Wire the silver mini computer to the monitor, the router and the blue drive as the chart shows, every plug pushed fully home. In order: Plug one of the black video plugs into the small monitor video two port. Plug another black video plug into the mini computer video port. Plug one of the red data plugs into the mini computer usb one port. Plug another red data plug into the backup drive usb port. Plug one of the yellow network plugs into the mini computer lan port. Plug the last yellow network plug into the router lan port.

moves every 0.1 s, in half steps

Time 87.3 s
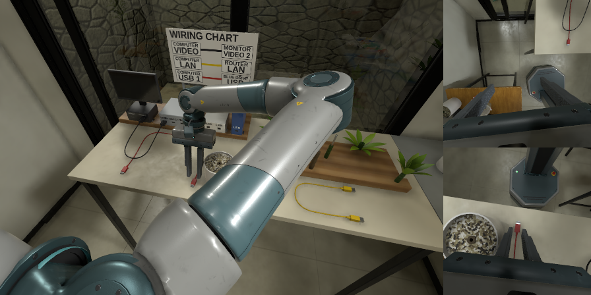C544 R478645359494596474402500521025e549554331 L329582350500600500600500491128e275504285

R497536488
R497528493
R498516494
hold
hold
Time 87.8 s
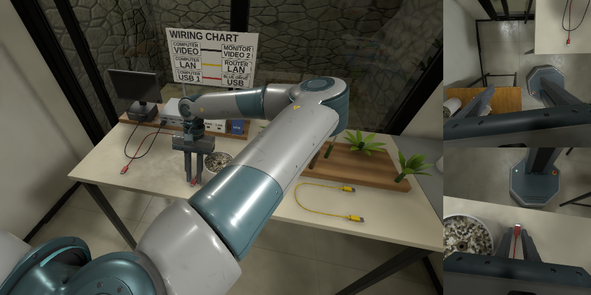C544 R477650358494597474402500521025e549557331 L329582350500600500600500491128e275504285

R501500497502500499475
hold
hold
hold
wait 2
R500480500
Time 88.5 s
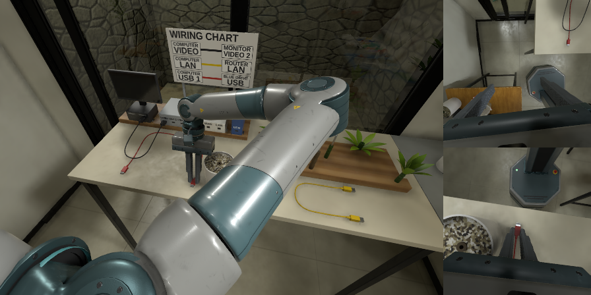C544 R477650358494597475402500521015e549557331 L329582350500600500600500491128e275504285

R498460505500498500500
R490446517500488500500e481468511
R482446529500472500500
R476458536499452498500
R477468543499434498500
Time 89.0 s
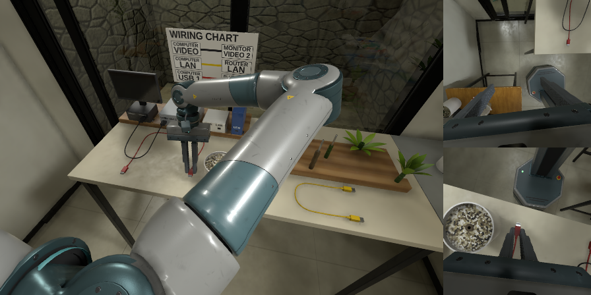C544 R474641363499597474400500504015e544552334 L329582350500600500600500491128e276504285

R479480542500422500500
R479486542500418500500
R479492542500416500500
R480494544502416499500e439500540
R478496544503414501500e444494533
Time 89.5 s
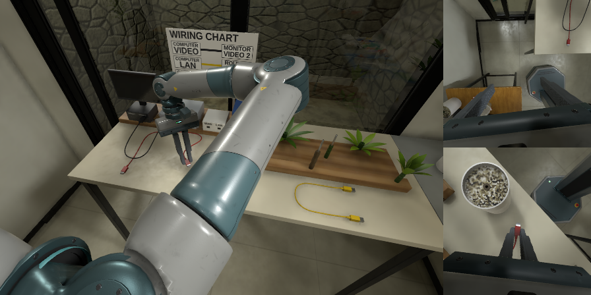C544 R470639372513597478414500449015e532552343 L329582350500600500600500491128e276504285

R478498544501414502500
R477498543501416502500
R476498545500416500500
R475498543502416499500
R474500546500416500500
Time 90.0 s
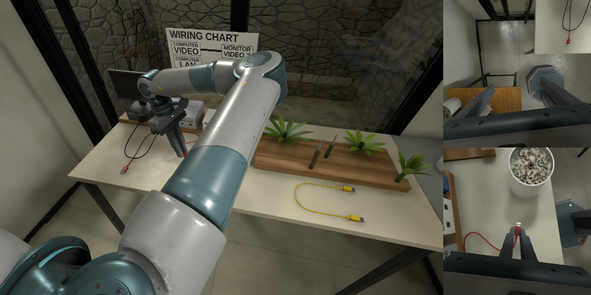C544 R465639381523597489457500410015e522551348 L329582350500600500600500491128e275504285

R472500547501414502500
R475500548501414502500
R475498548501414502500e474500511
R475498548503416501500e478500510
R472496547503416501500e482500508
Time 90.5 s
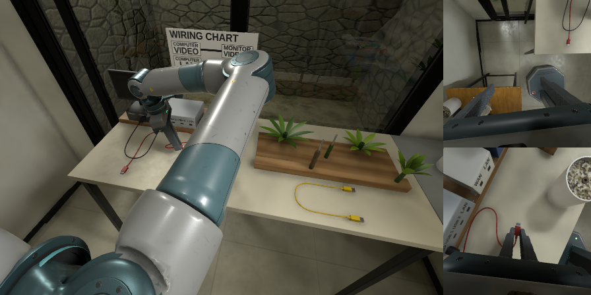C544 R460639391525597503515499401015e517552351 L329582350500600500600500491128e275504285

R472496547500416500500e485502506
R472496547500416500500e489502505
R472496547500416500500e493504503
R470498546501414502500e496504502
R467498545501414502500e499512503
